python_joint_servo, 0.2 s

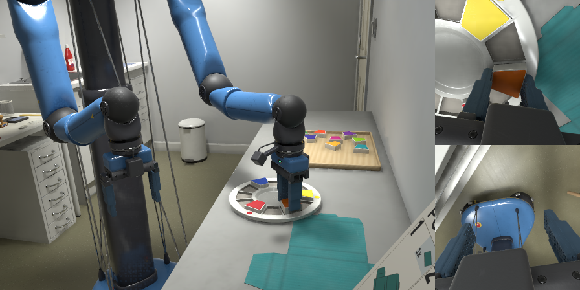R joints -12 4 110 0 -113 12, 439 -142 87, 0 0 -100, 0 -100 0, 94. L joints -3 25 71 0 -96 78, 585 190 37, 0 0 -100, 97 -25 0, 40. Torso joints 735. Camera 1193 -393 474, -80 51 -32, 55 83 -6
right.servo_j([-0.202, 0.062, 1.914, 0.001, -1.975, 0.204])
right.gripper.move(0.094)
left.servo_j([-0.051, 0.435, 1.234, -0.001, -1.670, 1.369])
left.gripper.move(0.040)
torso.move(0.735)

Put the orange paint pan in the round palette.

left.servo_j([-0.050, 0.436, 1.223, 0.000, -1.660, 1.368])
left.gripper.move(0.034)
